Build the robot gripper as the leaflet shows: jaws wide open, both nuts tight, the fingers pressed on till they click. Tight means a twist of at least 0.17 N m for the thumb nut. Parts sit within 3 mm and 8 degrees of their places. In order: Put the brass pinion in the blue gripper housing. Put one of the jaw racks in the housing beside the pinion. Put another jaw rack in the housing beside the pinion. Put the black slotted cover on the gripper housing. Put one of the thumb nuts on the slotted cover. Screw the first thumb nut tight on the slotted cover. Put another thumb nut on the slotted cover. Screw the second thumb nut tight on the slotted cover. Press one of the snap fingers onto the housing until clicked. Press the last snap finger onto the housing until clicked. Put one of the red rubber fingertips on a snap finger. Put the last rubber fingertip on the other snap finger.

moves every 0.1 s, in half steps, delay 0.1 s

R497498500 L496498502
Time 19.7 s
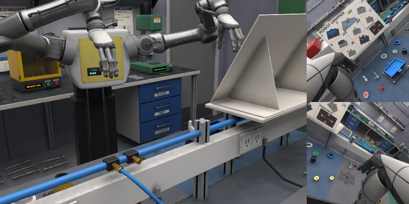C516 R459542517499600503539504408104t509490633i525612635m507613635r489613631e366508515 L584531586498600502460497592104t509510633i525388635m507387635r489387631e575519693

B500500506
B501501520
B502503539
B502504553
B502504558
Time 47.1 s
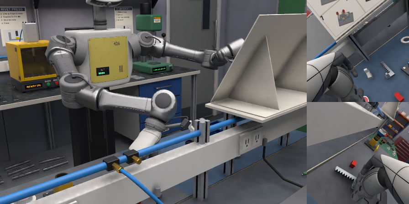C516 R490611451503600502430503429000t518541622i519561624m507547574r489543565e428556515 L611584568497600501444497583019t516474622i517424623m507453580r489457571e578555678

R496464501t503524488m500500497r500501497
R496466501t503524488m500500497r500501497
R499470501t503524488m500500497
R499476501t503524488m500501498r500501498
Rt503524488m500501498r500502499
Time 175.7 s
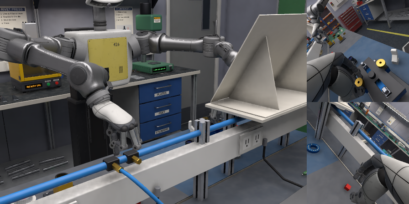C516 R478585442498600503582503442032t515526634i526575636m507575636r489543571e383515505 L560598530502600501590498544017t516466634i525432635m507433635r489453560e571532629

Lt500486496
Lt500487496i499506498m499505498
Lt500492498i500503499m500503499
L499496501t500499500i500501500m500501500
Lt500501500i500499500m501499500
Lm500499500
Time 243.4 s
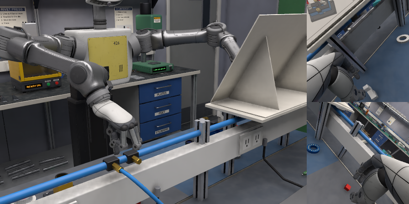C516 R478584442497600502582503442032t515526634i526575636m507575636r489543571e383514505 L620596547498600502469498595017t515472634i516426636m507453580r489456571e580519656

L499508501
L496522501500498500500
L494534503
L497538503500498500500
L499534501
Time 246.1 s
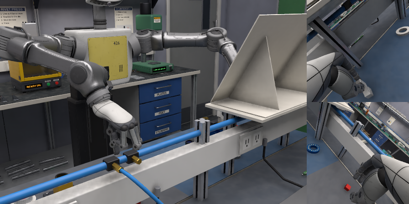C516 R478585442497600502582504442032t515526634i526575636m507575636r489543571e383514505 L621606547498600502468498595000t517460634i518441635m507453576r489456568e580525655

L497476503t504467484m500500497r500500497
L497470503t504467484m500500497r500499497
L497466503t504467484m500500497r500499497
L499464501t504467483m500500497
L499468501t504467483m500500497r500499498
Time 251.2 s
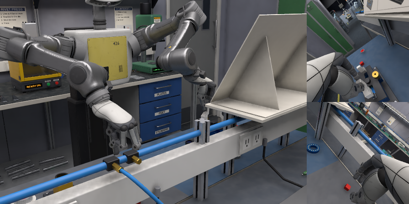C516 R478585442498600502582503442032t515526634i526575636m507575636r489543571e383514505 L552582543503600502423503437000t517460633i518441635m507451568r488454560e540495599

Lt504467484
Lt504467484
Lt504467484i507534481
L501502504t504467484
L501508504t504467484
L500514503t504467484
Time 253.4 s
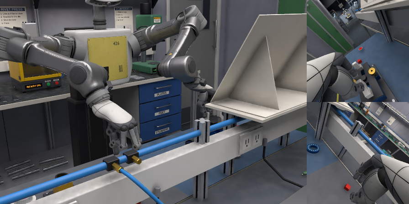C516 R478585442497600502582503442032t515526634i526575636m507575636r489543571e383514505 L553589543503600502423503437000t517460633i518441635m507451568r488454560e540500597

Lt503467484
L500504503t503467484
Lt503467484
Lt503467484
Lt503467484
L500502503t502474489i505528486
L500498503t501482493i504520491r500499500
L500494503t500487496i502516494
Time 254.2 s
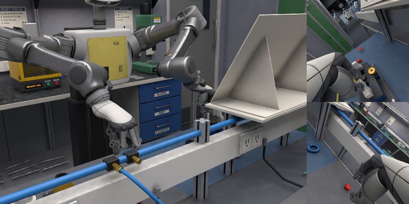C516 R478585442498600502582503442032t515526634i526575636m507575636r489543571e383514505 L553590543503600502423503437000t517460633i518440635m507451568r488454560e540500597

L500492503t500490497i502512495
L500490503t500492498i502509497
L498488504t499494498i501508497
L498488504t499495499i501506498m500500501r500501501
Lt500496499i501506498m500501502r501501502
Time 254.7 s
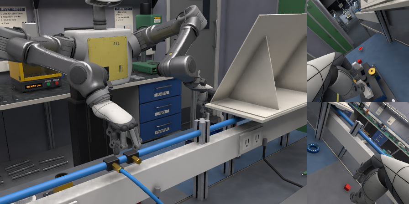C516 R478585442497600503582504442032t515526634i526575636m507575636r489543571e383514505 L553588543503600502423503437000t517462634i517440635m507451568r488453560e541500597

Lt499496499i501505499m500501503r501502503
Lt499497499i501504499m500501503r500501503
Lt499497499m500501503r500501503
Lt499499499i500502499m500500501r500500501
L500496503t500499500i500500499m500500498r500499498
Lt500501500m500500498
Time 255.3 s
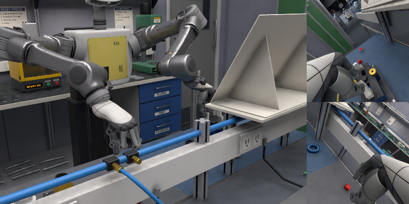C516 R478585442497600502582503442032t515526634i526575636m507575636r489543571e383514505 L553588543503600502423503437000t516462634i518439636m507453572r489455564e541499597

Li500499500m500500498
Lt500501500
Lt500502500i500499500
L501486504t499505500i499495500m500500501r500501501
L501468504t499508500i499490500m500502503r500502504
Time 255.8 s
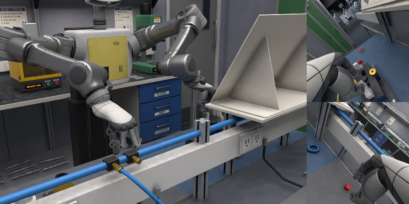C516 R478585442498600502582503442032t515526634i526575636m507575636r489543571e383514505 L552588543503600502423503437002t516463634i518437636m507452570r489454562e540499597

L502456520500510500500t499510500i499488500m500503505r500501506
L508456547500526500500t498511500i499488500m500500507r500501506
L515472570499544501500t499507500r500501505e546446569
L522496583500554503500m500499504e559458582
L527518583500560503500r500501502e565478586
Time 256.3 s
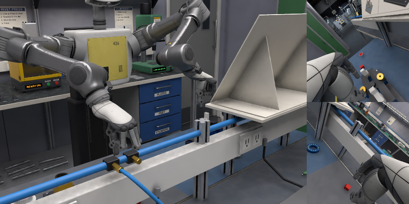C516 R478585442498600503582504442032t515526634i526575636m507575636r489543571e383514505 L555579549503600501413503451022t514476634i516422636m507454577r489456569e546489607

L535530577500562503500m499500502e568496587
L539536567500562503500r500500501e565508589
L544538560500562503500m500499502e565518595
L551540553500562503500e562528598
L560540545498562504500e559532600
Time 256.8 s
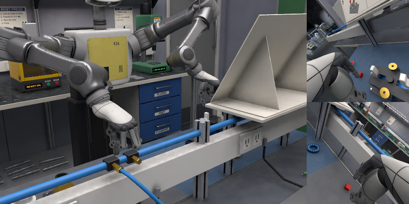C516 R478585442497600503582504442032t515526634i526575636m507575636r489543571e383514505 L565587565501600500400501504024t514477634i516421636m506453579r489457571e563487631

L566544537498562504500e558552605
L574546527500562503500e553564606
L577546519500558503500e540560591
L575538508497552503500e528554575
L564532504497542503500e520548555
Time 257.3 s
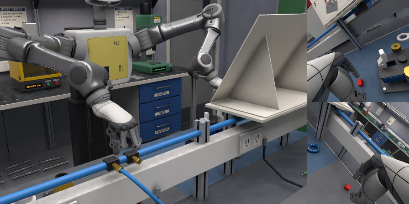C516 R478585442497600502582504442032t515526634i526575636m507575636r489543571e383514505 L582598569498600502417498556024t514477634i516421636m507453580r489457571e576498657

L552524501497532500500e513536535
L535512500497520500500
L518506499
hold
hold
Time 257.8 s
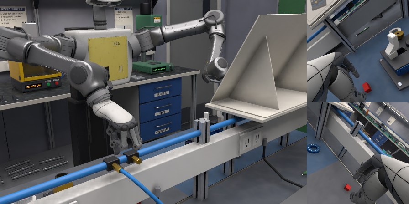C516 R478584442497600502582503442032t515526634i526575636m507575636r489543571e383514505 L592604568498600501434497575024t514477634i516421636m507453580r489457571e578505666

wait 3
L499498501
hold
hold
L499514501
L499530501
L499540501
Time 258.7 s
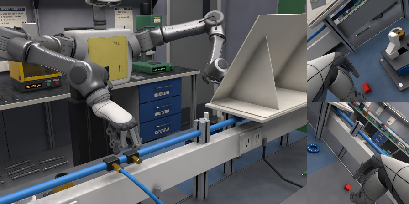C516 R478584442497600502582503442032t515526634i526575636m507575636r489543571e383514505 L593606568498600501433498575024t514477634i516421636m507453580r489457571e579506665

L499538501
L497530500
L497520500
L499510501
hold
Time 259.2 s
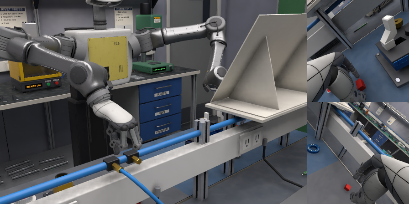C516 R478585442497600502582504442032t515526634i526575636m507575636r489543571e383514505 L592614568497600501433497574024t514477634i516421636m507453580r489457571e580512663

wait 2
Lt501496500i500505500
L500500503t501494500i500506500
Li500506500
Lt501495500i500506500
Lt501496500i500506500
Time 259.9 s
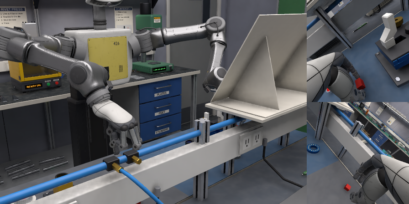C516 R478585442497600502582504442032t515526634i526575636m507575636r489543571e383514505 L593615568498600501433498575017t515472634i516426636m507453580r489457571e580513663

Lt501496500i501506500
Lt501496500i501507500
Lt501496500i501507500
Lt501493498i501508497m500500499
L500498503t502480493i503521492m500500497r500500497
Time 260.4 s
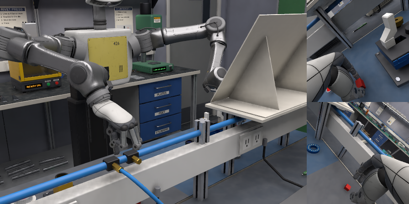C516 R478585442497600502582504442032t515526634i526575636m507575636r489543571e383514505 L593615568498600501433498574009t515468635i517433637m507453580r489457571e580513663

L499496501t504467486i506531484m500500496
L499490501t504464484i506533483r500500497
L499484501t504464485i507534483m500500497r500500497
L499480501t504464484m500500497r500500497
L499474501t504465484m500500497r500500497e496478493
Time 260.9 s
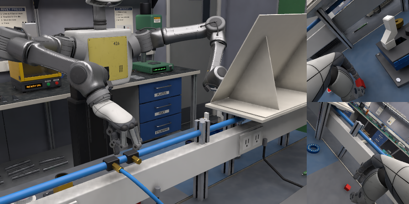C516 R478585442497600502582504442032t515526634i526575636m507575636r489543571e383514505 L593613568498600501433498575007t516467634i517435635m507453576r489457568e580512664

L499468501t504464484m500500497r500499497e495474494
L499464501t504465484m500500497r500499497
L499468501t504465485m500500497r500499497
L499472501t504465485m500500497r500499497
L499478501t504465485m500500497
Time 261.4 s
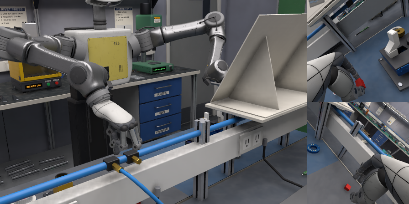C516 R478585442497600502582504442032t515526634i526575636m507575636r489543571e383514505 L593606568498600501433498574007t516466634i517435635m507452572r489456563e579506665

L500486503t504465485m500500497r500499499
Lt504465485m500499498r500498499
Lt504465485
Lt504465485
L496494501t504465485
L489474494t504465485
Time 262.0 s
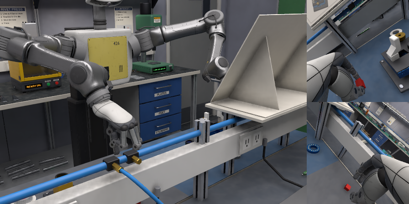C516 R478585442497600502582504442032t515526634i526575636m507575636r489543571e383514505 L593603568498600501433498575007t516466634i517435635m507451568r489453560e578504666

L480452484500502500500t504465485
L463434466500504500500t504465485
L447428454500506500500t504465485e481452455
L438428441500506500500t504465485
L435434438501506501500t504465485
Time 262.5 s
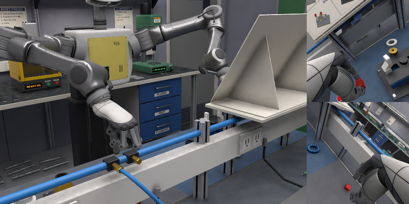C516 R478584442497600502582504442032t515526634i526575636m507575636r489543571e383514505 L586591561497600501435498576007t516466634i517435635m507451568r489453560e576497662

L439448442501506501500t504465485
L447462451500506500500t504465485
L460484466500504500500t504465485e485490454
L474502478500504500500t504465485e489498464
L488506490t504465485
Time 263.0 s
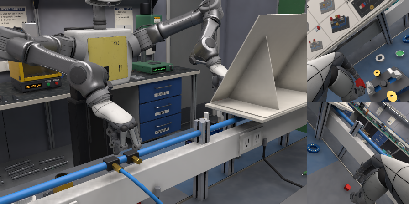C516 R478585442497600502582504442032t515526634i526575636m507575636r489543571e383514505 L572580547497600501439497579007t516466634i517435635m507451568r489453560e571490649

Lt504465485
Lt504465485
Lt504465485
Lt504465485
Lt504465485
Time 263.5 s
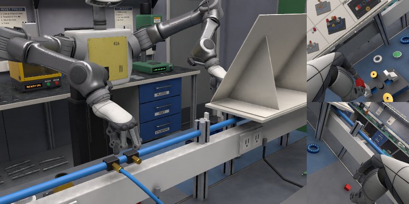C516 R478584442497600502582503442032t515526634i526575636m507575636r489543571e383514505 L570581545497600501440497580007t516466634i517435635m507451568r489453560e570490647

L499500501t504465485
L499506501499498501500t504465485
L500508503t504465485
L500508503t503465485
L500506503t503465485
L500508503t503465485
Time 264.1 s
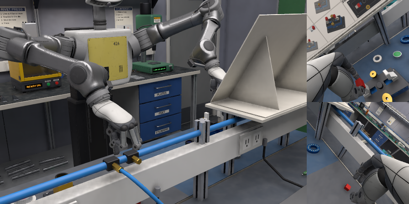C516 R478585442497600502582503442032t515526634i526575636m507575636r489543571e383514505 L570583545496600501439497579007t516466634i517435635m507451568r489453560e571491647

L500506503t503465485
L498504504t503465485
L498502504t503465485
Lt503465485
Lt503465485
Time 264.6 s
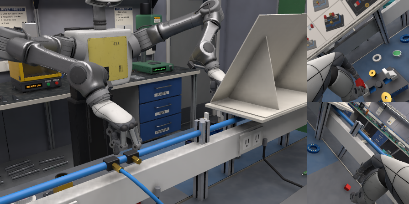C516 R478585442497600502582503442032t515526634i526575636m507575636r489543571e383514505 L570584545496600501439497579007t516466634i517435635m507451568r489453560e571492647

Lt503465485
Lt503465485
L499498501t503465485
L499500501t503465485
L500504503t503465485
L500506503t503465485
L500508503t503465485
L500510503t503465485
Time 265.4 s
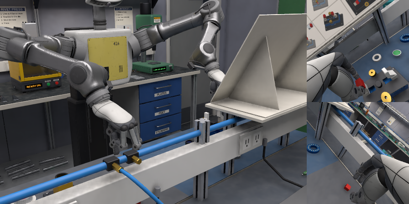C516 R478585442497600502582503442032t515526634i526575636m507575636r489543571e383514505 L570585545496600501439497579007t516466634i517435635m507451568r489453560e571493647

L500510503t503465485
L500508503t503465485
L500506503t503465485
L500504503t503465485
L500502503t503465485
